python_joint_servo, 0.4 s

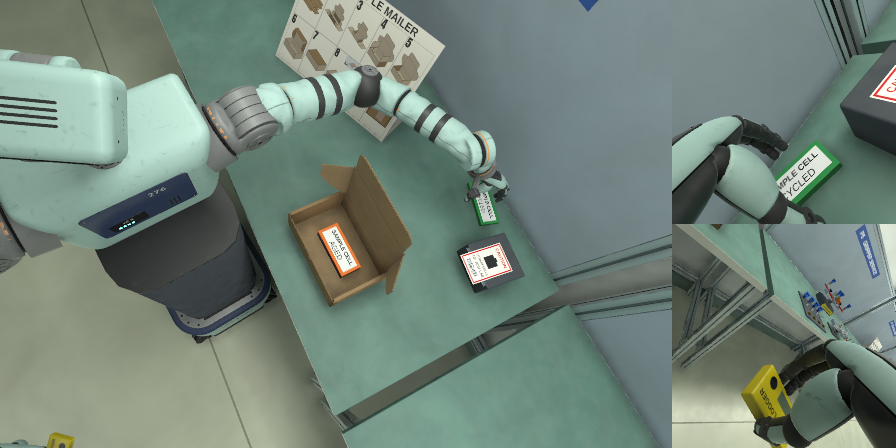R joints 3 58 23 130 110 -95 10, 383 -333 139, 17 0 -99, 69 71 12, 35, tips 13 16 104, 18 63 105, 3 63 106. L joints -5 75 22 81 74 -77 75, 400 707 94, 15 -8 -99, -47 -88 0, 70, tips 13 2 105, 18 -80 105, 3 -80 105. Torso joints 250. Base. Camera 465 80 971, -21 28 -94, 54 83 12
right.servo_j([0.051, 1.012, 0.408, 2.267, 1.911, -1.657, 0.181])
right.gripper.move(0.035)
right.move_thumb(0.013, 0.016, 0.104)
right.move_index(0.018, 0.063, 0.105)
right.move_middle(0.003, 0.063, 0.106)
left.servo_j([-0.086, 1.316, 0.381, 1.409, 1.293, -1.350, 1.303])
left.gripper.move(0.070)
left.move_thumb(0.013, 0.002, 0.105)
left.move_index(0.018, -0.080, 0.105)
left.move_middle(0.003, -0.080, 0.105)
torso.move(0.250)
base.move(0.000, 0.000, 0.000)

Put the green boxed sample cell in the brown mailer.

right.servo_j([0.047, 1.011, 0.413, 2.270, 1.913, -1.657, 0.181])
right.gripper.move(0.020)
right.move_thumb(0.015, 0.036, 0.099)
right.move_index(0.018, 0.050, 0.103)
right.move_middle(0.004, 0.056, 0.104)
left.servo_j([0.068, 1.323, 0.254, 1.294, 1.252, -1.362, 1.366])
left.move_index(0.018, -0.081, 0.106)
